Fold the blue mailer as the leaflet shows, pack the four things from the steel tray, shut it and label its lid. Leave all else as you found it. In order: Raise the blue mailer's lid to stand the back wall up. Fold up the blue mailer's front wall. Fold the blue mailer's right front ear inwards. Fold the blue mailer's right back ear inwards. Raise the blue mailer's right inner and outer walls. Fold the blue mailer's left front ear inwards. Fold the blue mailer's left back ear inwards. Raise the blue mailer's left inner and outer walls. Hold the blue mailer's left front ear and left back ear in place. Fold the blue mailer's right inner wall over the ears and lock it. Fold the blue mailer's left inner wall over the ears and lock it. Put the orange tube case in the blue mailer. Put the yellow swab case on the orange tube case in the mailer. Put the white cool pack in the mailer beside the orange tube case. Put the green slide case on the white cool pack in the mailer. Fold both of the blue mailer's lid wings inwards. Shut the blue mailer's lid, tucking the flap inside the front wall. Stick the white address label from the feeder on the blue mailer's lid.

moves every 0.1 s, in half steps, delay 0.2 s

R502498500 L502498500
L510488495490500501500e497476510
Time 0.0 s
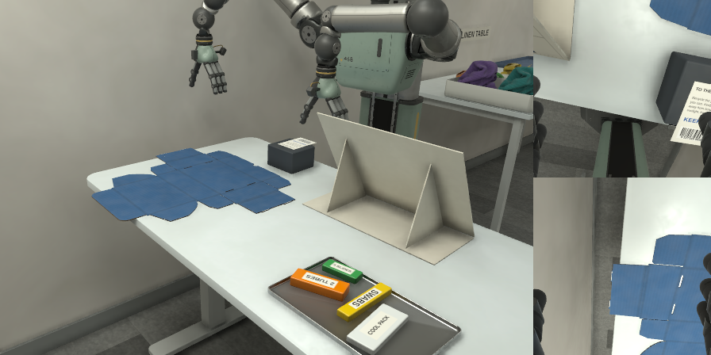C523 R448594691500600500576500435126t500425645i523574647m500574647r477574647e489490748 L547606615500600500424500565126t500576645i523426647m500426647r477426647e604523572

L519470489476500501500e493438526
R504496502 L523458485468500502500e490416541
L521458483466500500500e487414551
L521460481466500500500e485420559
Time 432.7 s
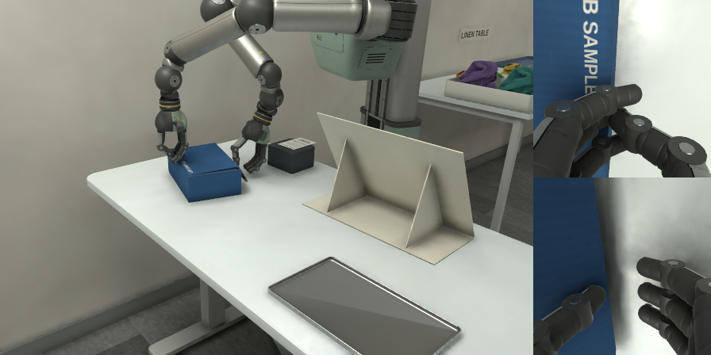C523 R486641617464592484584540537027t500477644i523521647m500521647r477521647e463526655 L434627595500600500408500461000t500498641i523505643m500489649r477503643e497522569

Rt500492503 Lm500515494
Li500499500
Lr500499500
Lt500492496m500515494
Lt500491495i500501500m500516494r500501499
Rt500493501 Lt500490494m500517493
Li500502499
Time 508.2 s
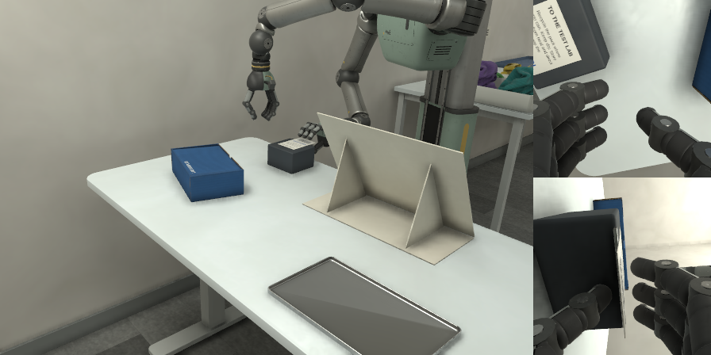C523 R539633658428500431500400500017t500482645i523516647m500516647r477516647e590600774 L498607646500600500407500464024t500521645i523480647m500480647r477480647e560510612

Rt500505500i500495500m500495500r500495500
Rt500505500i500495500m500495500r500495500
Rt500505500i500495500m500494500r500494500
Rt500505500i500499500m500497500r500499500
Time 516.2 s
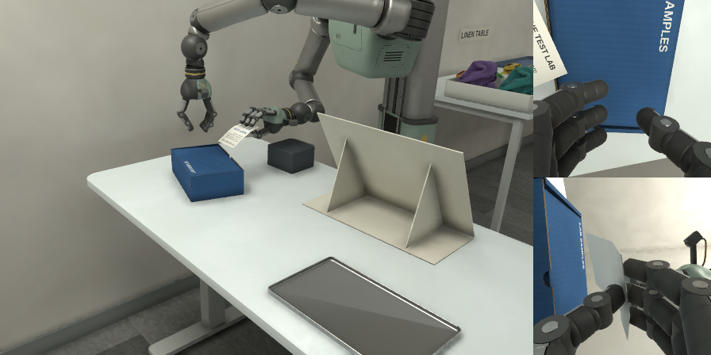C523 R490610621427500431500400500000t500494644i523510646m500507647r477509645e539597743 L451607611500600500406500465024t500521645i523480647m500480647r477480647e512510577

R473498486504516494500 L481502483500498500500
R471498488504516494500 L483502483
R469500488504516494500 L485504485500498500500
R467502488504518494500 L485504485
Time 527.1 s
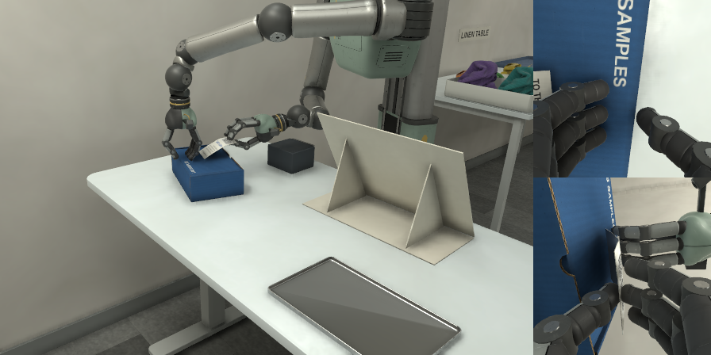C523 R477619618410522464478403494000t500491647i523511647m500505645r477511647e548609717 L440627602500600501407500462023t500521645i523480647m500480647r477480647e510528586

R486486495m500502500 L504464502
R484488495m500503500 L504466504
R483490491m500504500 L502478502
R483494489 L504492502
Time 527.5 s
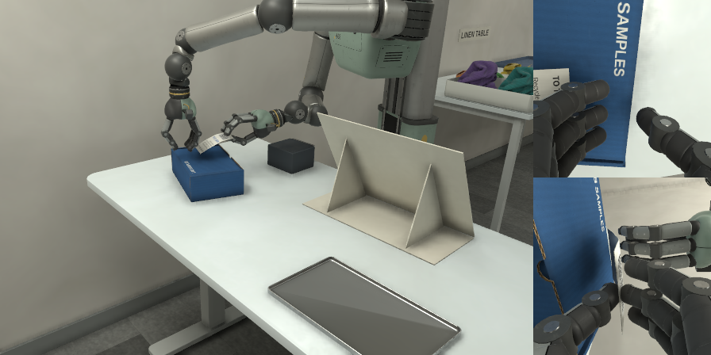C523 R474616617410522464478403494000t500491647i523511647m500505645r477511647e546609715 L440620602499600501407500462023t500521645i523481647m500480647r477480647e510522584

R481498491m500499500
R479498491
R481498489m500497500e479496489
R483498491m500495500
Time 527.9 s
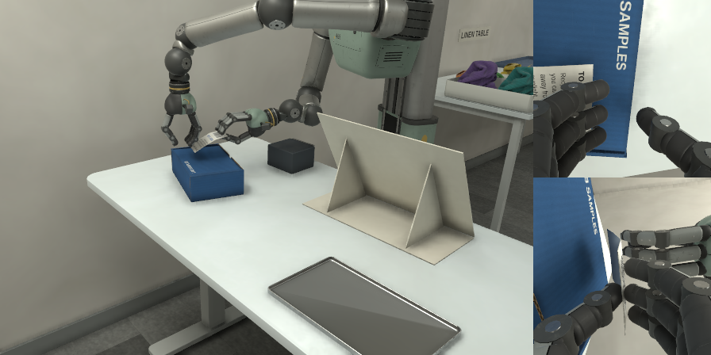C523 R470614615409522464478403494000t500493646i523511647m500509646r477511647e544609713 L440616602500600501407500462023t500521645i523481647m500480647r477480647e510520584

R483500491m500494499
R485500491m500492498
R492500494m500492497
Rm500492496
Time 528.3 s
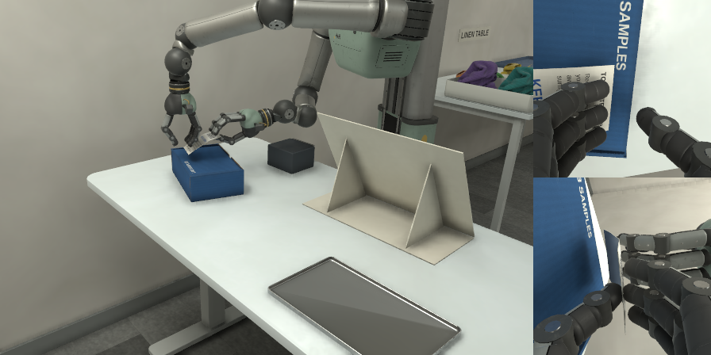C523 R465615613409522464478403494000t500492646i523511647m500507647r477511647e540608711 L440616602500600501407500462023t500521645i523481647m500480647r477480647e510520584

Rm500494496
hold
hold
R504502502 L508504500
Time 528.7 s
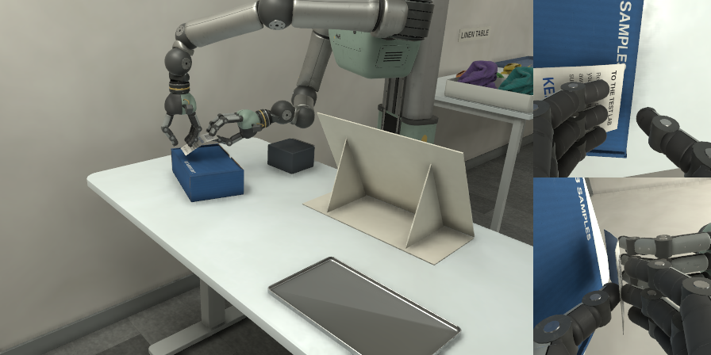C523 R464615612409522464478403494000t500491647i523511647m500506646r477511647e540608711 L440616602500600501407500462023t500521645i523481647m500480647r477480647e510520584

R506506502 L512508501498498498500
R506508502 L512510503
R506510502 L512510505500500500500
R506510500 L512510503
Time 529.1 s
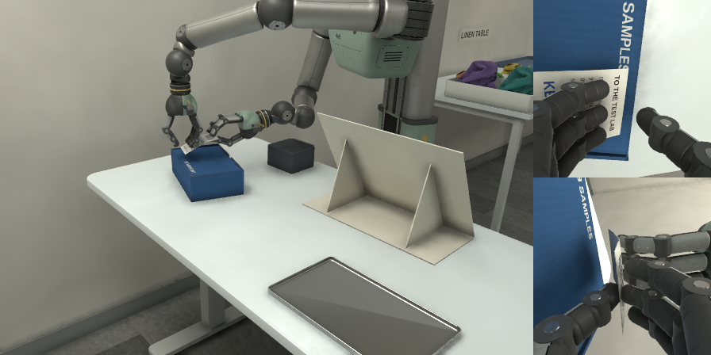C523 R464616613409522464478403494000t500491647i523511647m500506645r477511647e540608711 L441617602500600500408500462023t500521645i523481647m500480647r477480647e510521584

R506510498 L510510499
R504510498 L508512500
R502510500 L508512500
R500508498 L506512500
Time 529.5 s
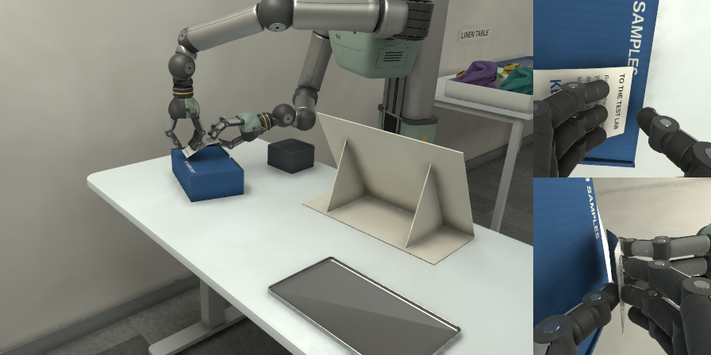C523 R465618613409522464478403494000t500491647i523511647m500506645r477511647e541608712 L443620603500600500408500462023t500521645i523481647m500480647r477480647e510522582

R498508498 L506512502
L506512502
L504510502
L502510500
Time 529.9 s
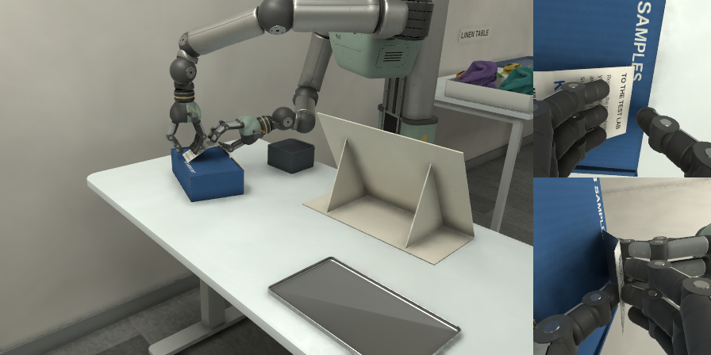C523 R464620612409522464478403494000t500491647i523511647m500506645r477511647e541608711 L444623603500600500408500462023t500521645i523481647m500480647r477480647e510523582

L502510500
L504506500
L504502500
hold
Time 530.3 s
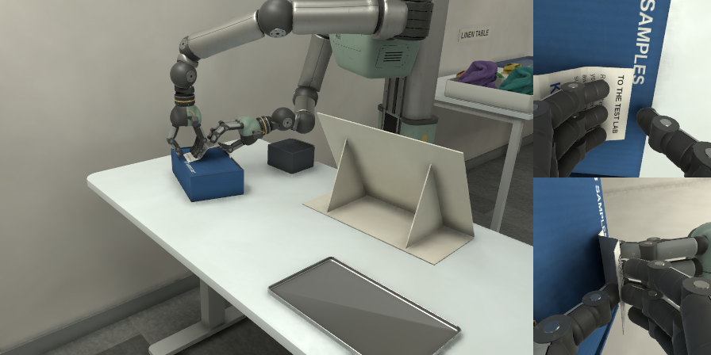C523 R464620612409522464478403494000t500491647i523511647m500506645r477511647e541608711 L443626604500600500408500462023t500521645i523481647m500480647r477480647e510525583

hold
L504500500500500502500
L506506500496500508500
L508510500495500512500
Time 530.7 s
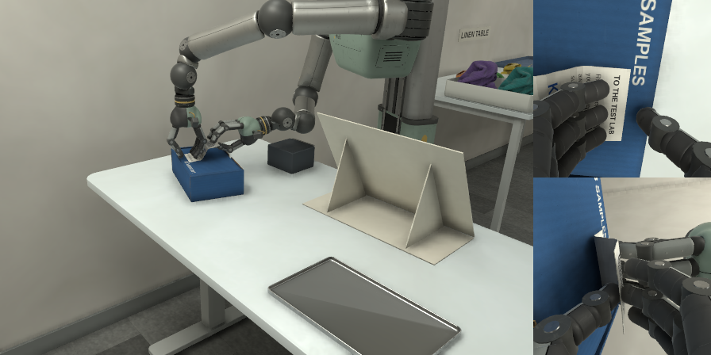C523 R464620612410522464478403494000t500491647i523511647m500506645r477511647e541608711 L444626604500600500408500462023t500521645i523481647m500480647r477480647e510526583

L506512500497500510500i500499500
L504512500m500499500r500499500
hold
Rm500501500 Lm500498501r500498501
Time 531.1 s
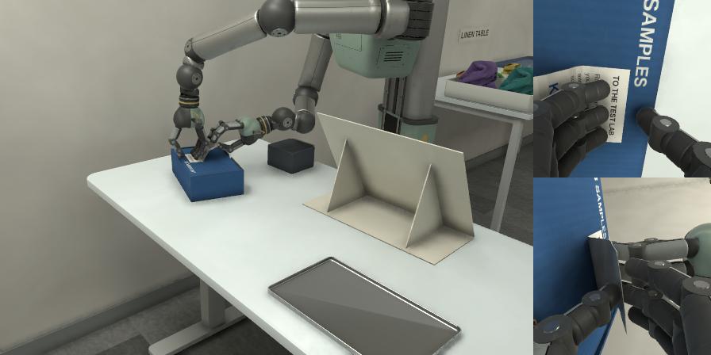C523 R464620613409522464478403494000t500491647i523511647m500506645r477511647e541608711 L444627604494600498408493462022t500521645i523481646m500481646r477481646e511524578

Rm500501501 L500512498m500497501
Rm500502501 Li500497502r500497502
Lm500497502
Rm500498499 Li500497502m500497502
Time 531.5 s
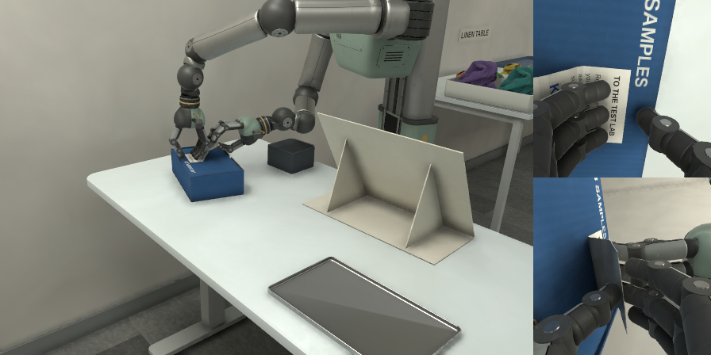C523 R464620613409522464478403494000t500491647i523511647m500507646r477511647e541608711 L444627604494600498408493462022t500521645i523481646m500481646r477481646e511524578

Rm500496498 Lm500497502
Li500497502
hold
Lm500497502r500497502
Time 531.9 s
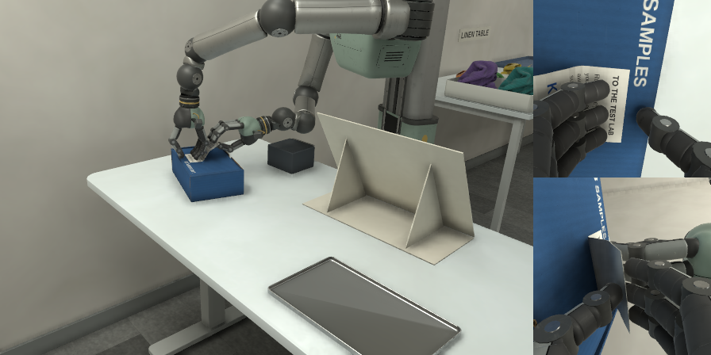C523 R464620613409522464479403494000t500492647i523511647m500508646r477511647e541608711 L444627604494600498408494462023t500521645i523481646m500481646r477481646e511524578

Rt500501500i500507500m500507500r500507500 Li500497502
Rt500501500i500506499m500506499r500507499
Rt500499500i500507499m500506499r500507499 L504514500i500496501m500496501r500497501
Rt500499500i500508500m500506499r500508500
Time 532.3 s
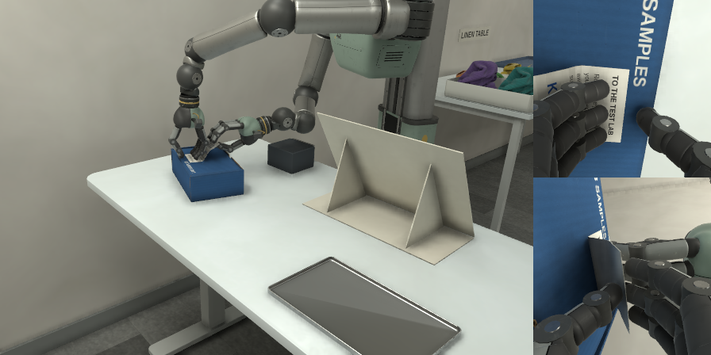C523 R464620613409522464478403494000t500492647i523511647m500508646r477511647e541608711 L444627604494600498408494462023t500521645i523481647m500481647r477480647e511524578

Ri500509501m500508500r500510501 L504512500
Ri500510501m500509501r500510501
Ri500508500m500510501r500508500
Rm500510501 L504512500
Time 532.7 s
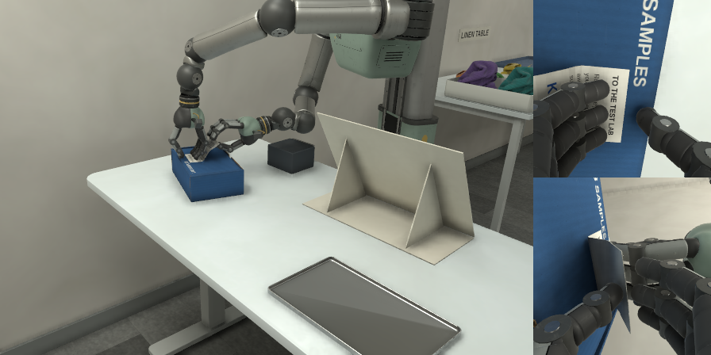C523 R464620612409522464479403494007t500492646i523521646m500516645r477522646e541608711 L444627604494600498408493462023t500521645i523481646m500481646r477480646e511524578

Ri500503500r500502500
hold
hold
Li500495502m500495502
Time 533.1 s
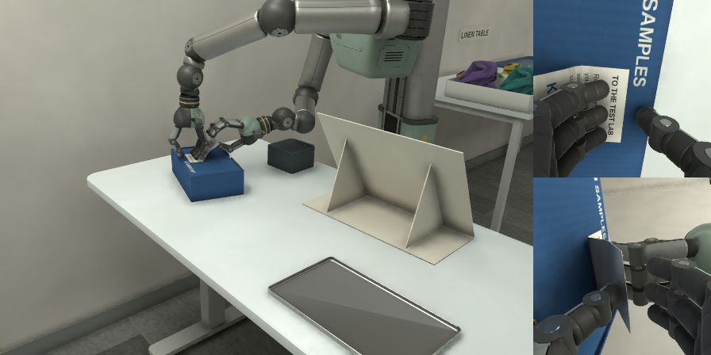C523 R464620612409522464479403494018t500491646i523529646m500527646r477529646e541608711 L444627604494600498408493462023t500521645i523480646m500480646r477480646e511524578

Lr500496502
hold
R500500498
hold
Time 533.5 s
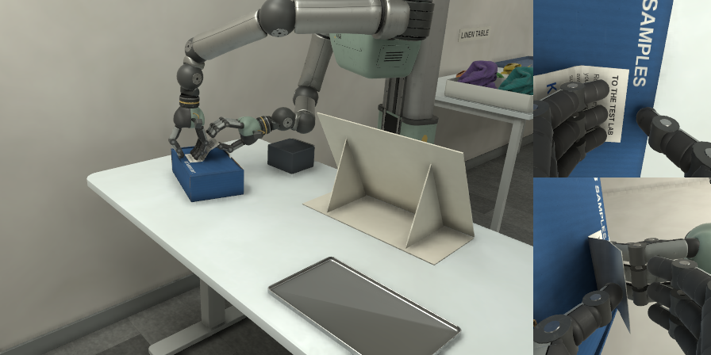C523 R464620612409522464478403494020t500491646i523529647m500529646r477529647e541608711 L444627604494600498408493462023t500521645i523480646m500480646r477480647e511524578

hold
hold
R504500500
R508500502
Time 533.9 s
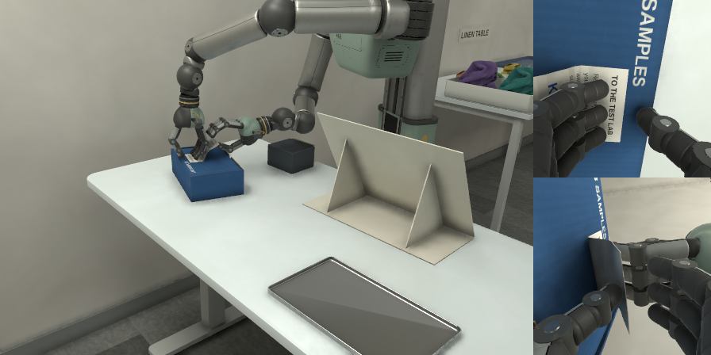C523 R464620612409522464479403494020t500491646i523529647m500529646r477529647e541608711 L444627604494600498408493462024t500521645i523480647m500480647r477480647e511524578

R510500503 Lr500497501
R508498504
R508498504t500501500
R510498505
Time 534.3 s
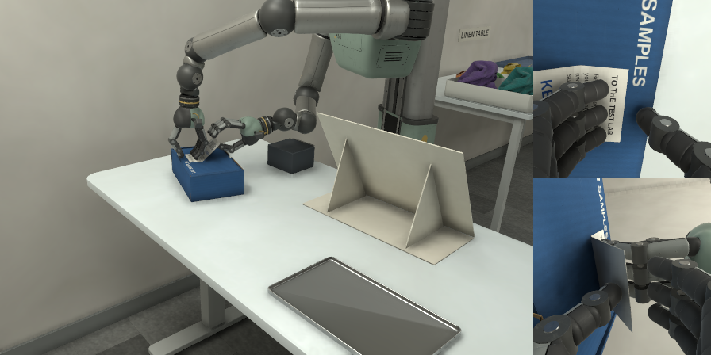C523 R466621613410522464478403494021t500490647i523529647m500529646r477529647e542608712 L444627604494600498408493462024t500521645i523480647m500480647r477480647e511524578

R512498505
R500498500
hold
hold
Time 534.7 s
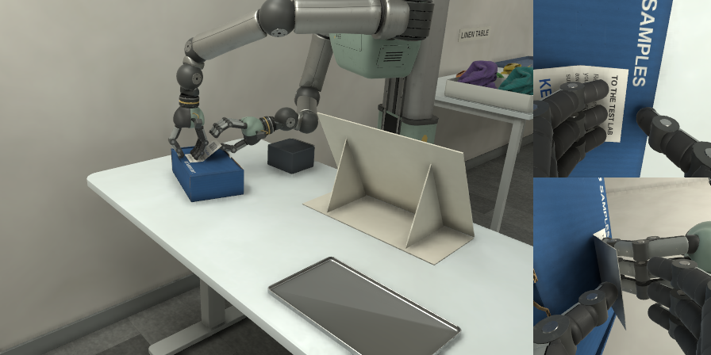C523 R467621614410522464478403494024t500487648i523529647m500529646r477529647e543609713 L444627604494600498408493462024t500521645i523480647m500480647r477480647e511524578

hold
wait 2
R500496500502500498500t500494498i500498500m500499501r500498500
R496492498507498490500i500494500m500495501r500494500 Lm500495501
R494490496511498483500t500494498i500491500m500492501r500491500
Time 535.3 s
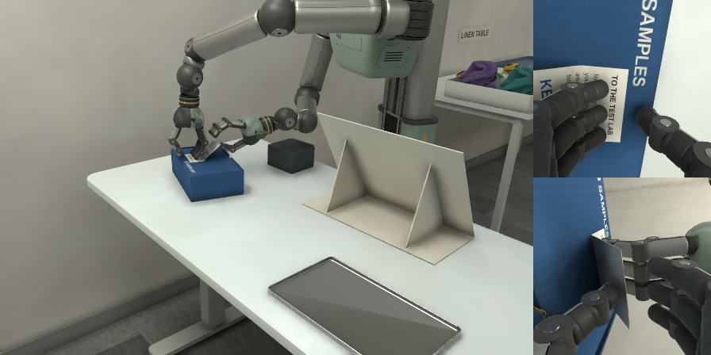C523 R466621613410522464478403494021t500490647i523529647m500529646r477529647e542609712 L444627604494600498408493462024t500521645i523480647m500480647r477480647e511524578

R496494496511498481500i500489500m500489500r500489500
R496496496511498481500t500504499i500501500m500500499r500501500
R498498498509500481500t500510497i500501499m500500499r500501499
R500500498507500480500t500511497i500502499 Lm500496501r500497501
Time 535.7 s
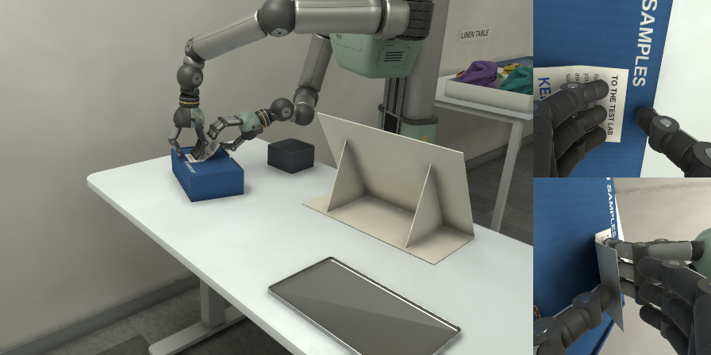C523 R465620613414536465467407486019t500484645i523520647m500521647r477520647e541608711 L444627604494600497408493462024t500521645i523480647m500479647r477480647e511524578

R498502500509500479500t500510497i500498499m500498499r500498499
R498504500509500479500t500508497
R498504500509500479500t500506498i500497500m500497500r500497500
R500504502509500477500t500493502i500499501m500499501r500499501
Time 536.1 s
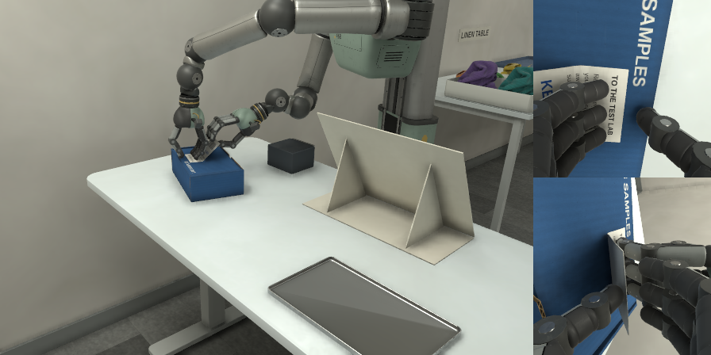C523 R465620613420550467454414480010t500493643i523522646m500522646r477522646e540609706 L444627604494600498408493462024t500521645i523480647m500479646r477480647e511524578

R502504502509502479500t500484503i500494501m500494501r500494501 Lm500497501
R500502502509502479500t500482504e470490468
R500504502509500479500t500484502 L504514500
R500504500509500479500t500489501m500498500 Lm500497502
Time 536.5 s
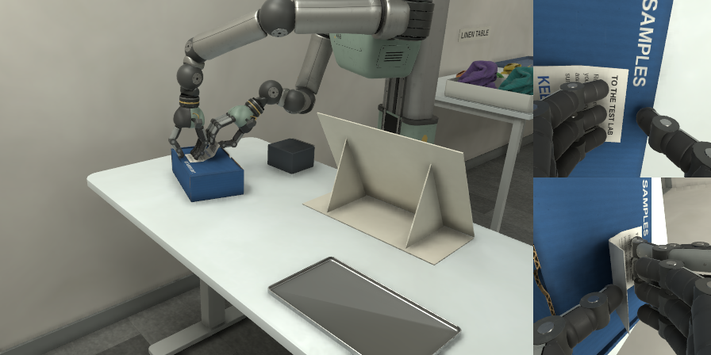C523 R465622613429564471441423475012t500488644i523518647m500518647r477519647e537608700 L444627604494600497408493462024t500521645i523480647m500479646r477480647e511524578

R502502496507500480500e427470480
R502502496507500478500t500497500e395452512 Lm500498502
R500504500509500477500t500501500 Li500495501
R502504502511500479500t500503500e454472505
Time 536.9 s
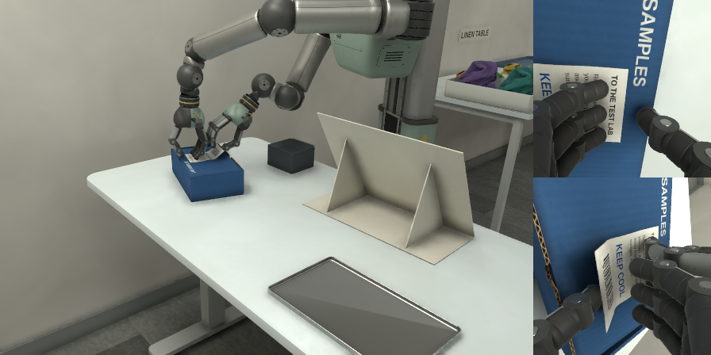C523 R465623613440576475430435471022t500476646i523515647m500515647r477515647e526604695 L444627604494600497408493462024t500521645i523480647m500479647r477480647e511524578

R506502504509500481500t500504500 L504512500
R510500505507500482500t500505499e492496498
R510498503505500486500t500505499
R510496503503500490500t500505499e500500500 Li500497501
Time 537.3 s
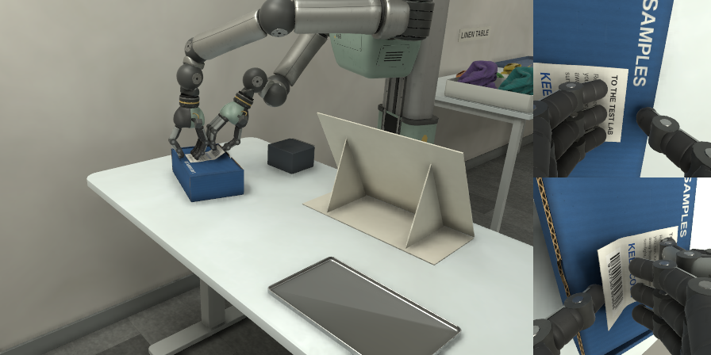C523 R466624613452586481421448467019t500478646i523515647m500515647r477515647e513596697 L444627604494600498408493462024t500521645i523479647m500480647r477480647e511524578

R510496503504500494500 Lm500498501
R512498505502500494500t500502500e506504504
R508498504502500496500
R506500502 Li500498501
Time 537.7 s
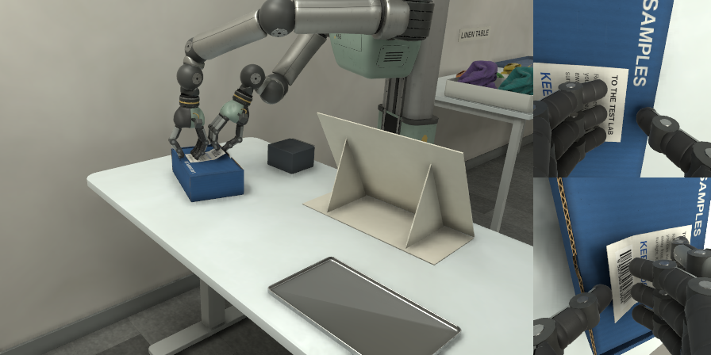C523 R468624614458589484417455466015t500483645i523515647m500515647r477515647e511596698 L444627604494600498408493462024t500521645i523479647m500480647r477480647e511524578

hold
hold
R516502505496500508500
R535506512493500514500
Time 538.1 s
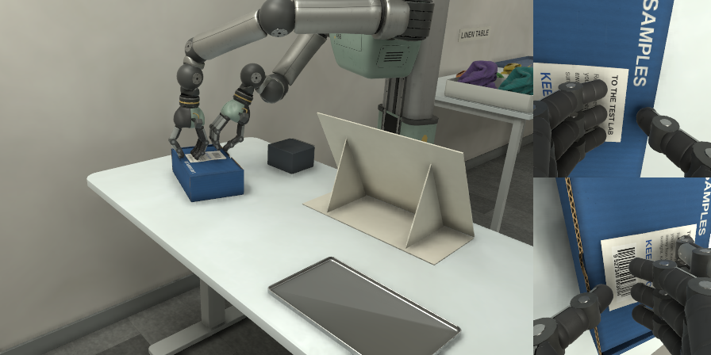C523 R469624615459590484417456466014t500483645i523515647m500515647r477515647e511596698 L444627604494600498408493462024t500521645i523479647m500480647r477480647e511524578

R541508514493500516500 Li500499501m500499501
R539512512493500516500
R533522510491500521500
R528528506489498523500 L502514500
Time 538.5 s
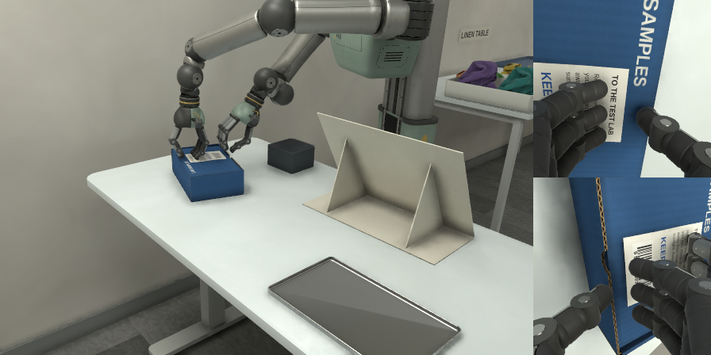C523 R475625617450585480422447468014t500483645i523515647m500515647r477515647e509594705 L444627604494600497408493462024t500521645i523479647m500480647r477480646e511524578

R522528505489498523500 Lr500497501
R520528503491500521500e435438492
R512530503491500521500
R508532500491500521500e434422428 Li500499501
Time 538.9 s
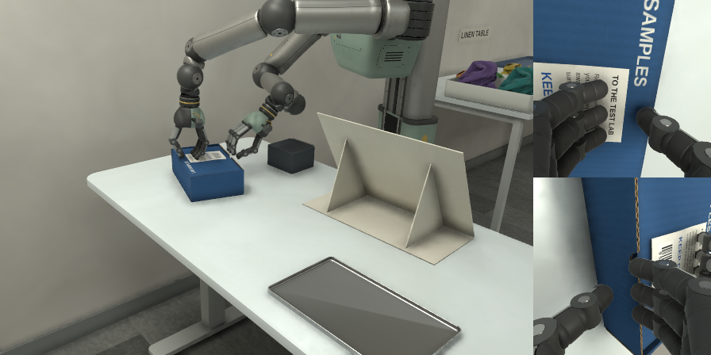C523 R481631619437573474432432472014t500483645i523515647m500515647r477515647e502587711 L444627604494600497408493462024t500521645i523479646m500480647r477480646e511524578

R506536498493500520500e444420393 L502512498
R492536498493500522500
R492528500495500516500
R498512500
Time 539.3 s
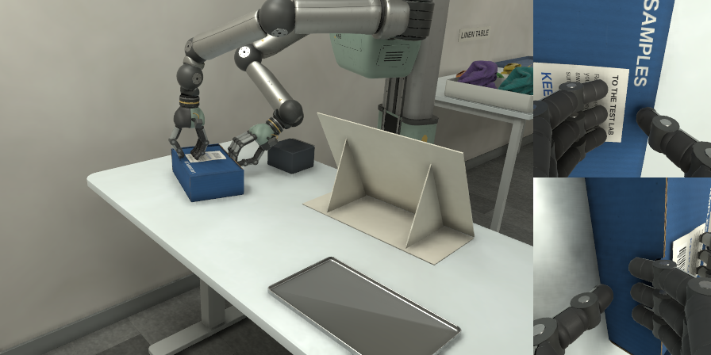C523 R480638618426559469445419477014t500483645i523515647m500515647r477515647e487568694 L444627604494600498408494462024t500521645i523479646m500480647r477480646e511524578

Li500500501
R502500502i500501500 Li500500502
Rm500502501r500502501 L502514500
R502500502
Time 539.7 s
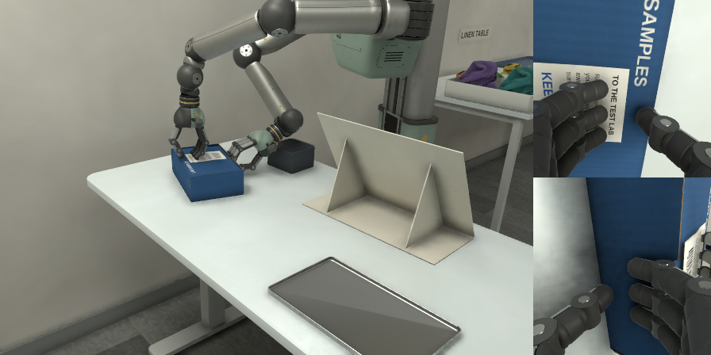C523 R479641618423554467450416479013t500483645i523514646m500514646r477513646e486564683 L444627604494600497408493462023t500521645i523480647m500480646r477480646e511524578

Ri500502501r500503501 L502512500m500497501
R502500502500500500500 L502510500
Rm500503501 L504506500i500499501
Rr500503501 L506506500
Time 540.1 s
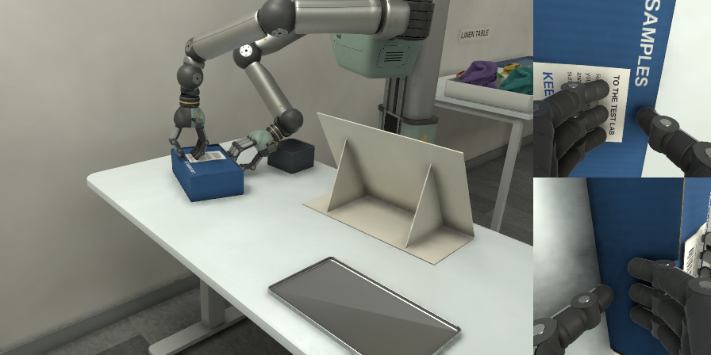C523 R479641618423554467450416479013t500483645i523514646m500514646r477514646e486565683 L444627604494600497408494461023t500521645i523480647m500481647r477480647e511524578

Rr500503501 L512506503
Ri500502501r500504501 L520506507
L527506509i500496501
Rm500504501 L527506509m500497501
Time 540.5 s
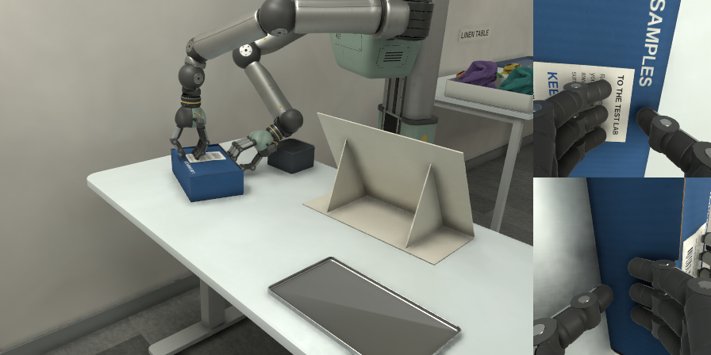C523 R479641618423554467450416479013t500483645i523514646m500514646r477514646e486564682 L446627605494600497408493462023t500521645i523482647m500480647r477480647e511524577

L527506509i500495501
Ri500503501r500505502 L527506509
L529506508i500495501
L529506508r500498501
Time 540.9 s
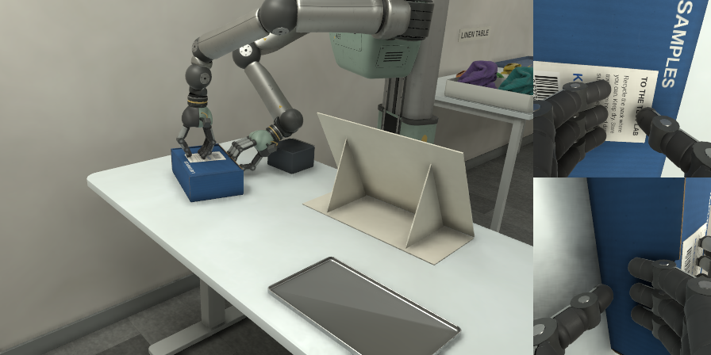C523 R479641618423554467450416479014t500483645i523514647m500514646r477514646e486564682 L450627606493600497408493462023t500521645i523482647m500480647r477480647e511522573

L527506509i500495501
L527506511
L527506511m500496501
L527506509
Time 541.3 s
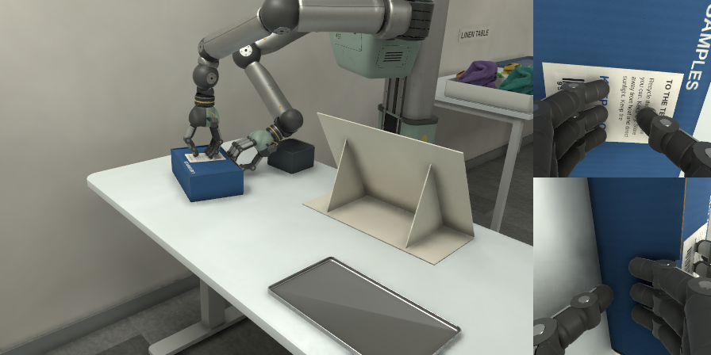C523 R479641618423554467450416479014t500483645i523515647m500515646r477515646e486564682 L455627608493600497408493462023t500521645i523480647m500480647r477480647e512521570

Rr500505502 L527506509
L527506509
Ri500502500 L527506509r500497501
Rm500503501 L527506509
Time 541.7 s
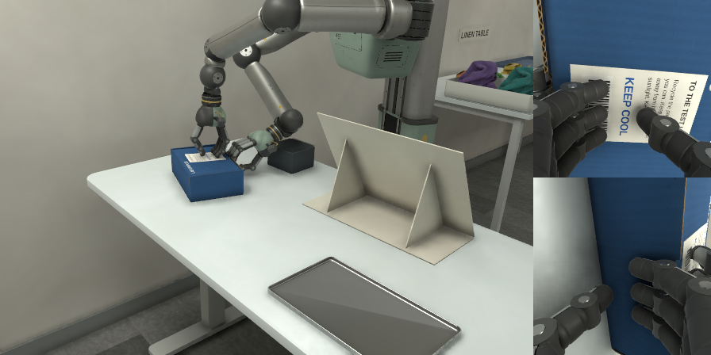C523 R479641618423554467450416479014t500483645i523515647m500515646r477515647e486564682 L460627610493600497408493462024t500521645i523480647m500480647r477480647e513521568

L522506507
Lm500497501
L506506502
hold
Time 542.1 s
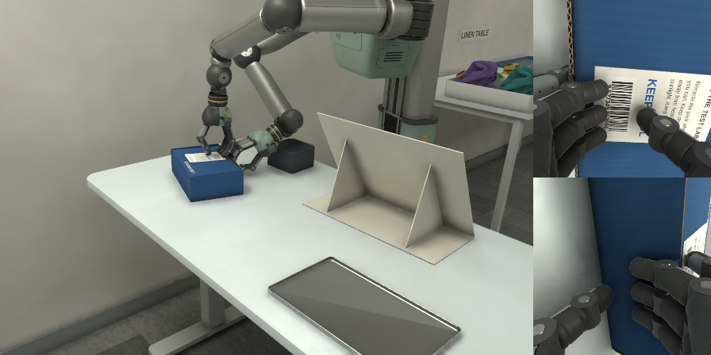C523 R479641618423554467450416479014t500483645i523516646m500515647r477515647e486564682 L464628612493600497408493462024t500521645i523480647m500480647r477480647e513521566

hold
Rr500505501 L490494493500502498500
L473482486
Ri500499500m500500501 L459482480i500500499m500500499r500499500
Rm500498500 L457488478i500503499m500502499r500502499
Rm500498499r500501500 L457494476
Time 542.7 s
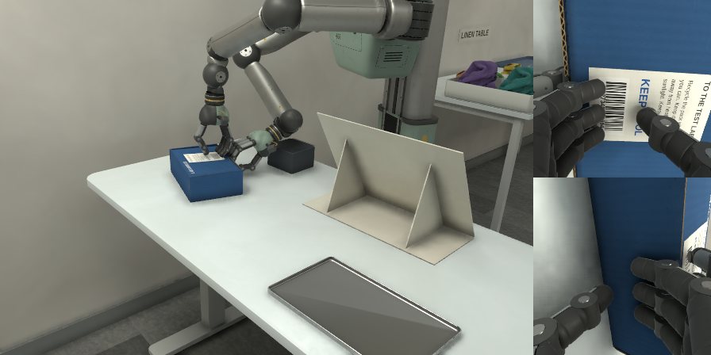C523 R479641618423554467450416479016t500483645i523517647m500517647r477517647e486564682 L461626610494600498408494462026t500521645i523477648m500478648r477478648e513520567

Rm500498499 L455496477
Rr500499500 L454500475m500501500
Rr500498500 L456504474
Rr500497499 L461510476
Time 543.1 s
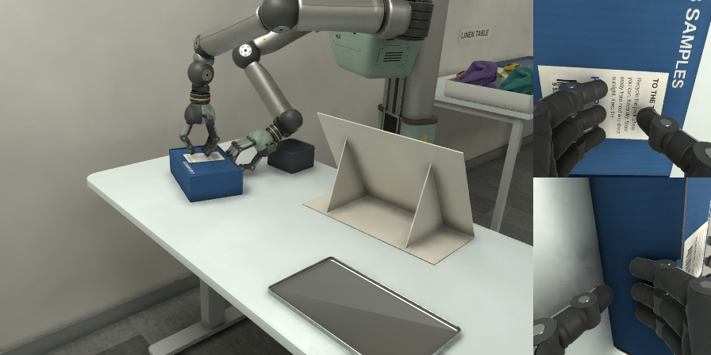C523 R479641618423554467450416479015t500483645i523515647m500515647r477518647e486564682 L451625605494600498408494462025t500521645i523479647m500479647r477479647e512521571

L469516480
L483510487
hold
L502504498
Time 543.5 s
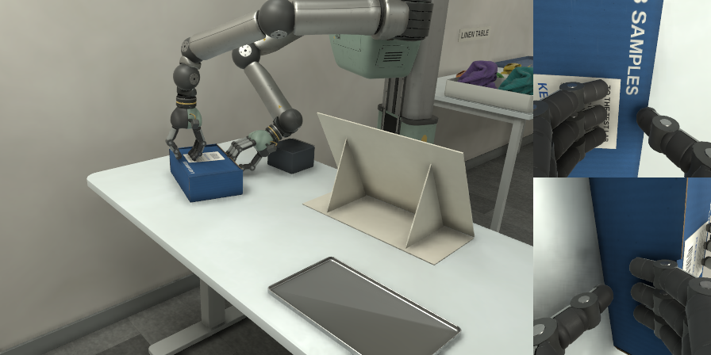C523 R479641618423554467450416479014t500483645i523515647m500515647r477516647e486564682 L443627601495600498408494462024t500521645i523480647m500480647r477480647e511525578

hold
Lm500501500
L500506498
L498506496
Li500501500
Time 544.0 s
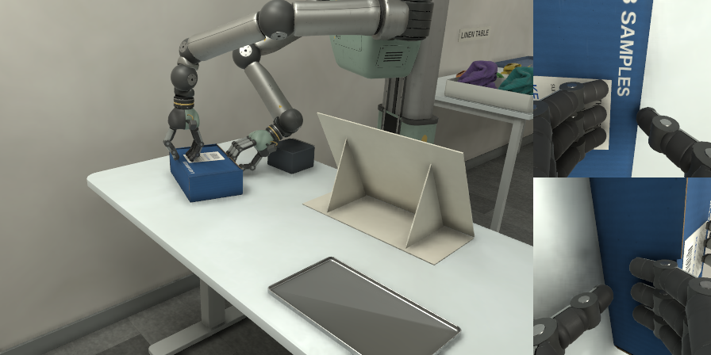C523 R479641618423554467450416479014t500483645i523515647m500515647r477516646e486564683 L441627600495600498408494462024t500521645i523480647m500479646r477480646e511526579

hold
L502504498m500502500
L504504498r500501500
L512504501
L522504507
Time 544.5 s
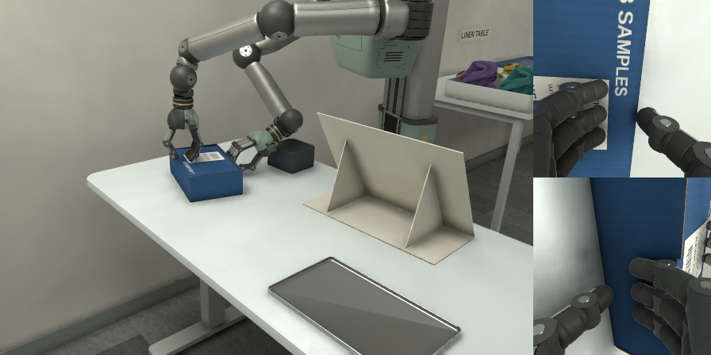C523 R479641618423554467450416479014t500483645i523515647m500515647r477516646e486564683 L441627599495600498407494463024t500521645i523480646m500479646r477479646e511526580

L531504510r500500501
L533506512m500498501
L533506512i500498501m500497501
L531506510r500496502
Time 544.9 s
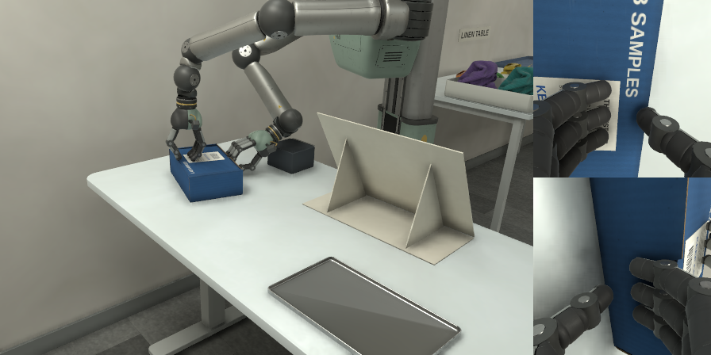C523 R479641618423555467450416479014t500483645i523515647m500515647r477516646e486564683 L443627600494600497408494462021t500521645i523482646m500483646r477482646e511525575

L531506510i500496502m500495502r500495502
L531506510r500494502
L533506512i500495502m500494502r500493502
L533506512m500494502r500493502
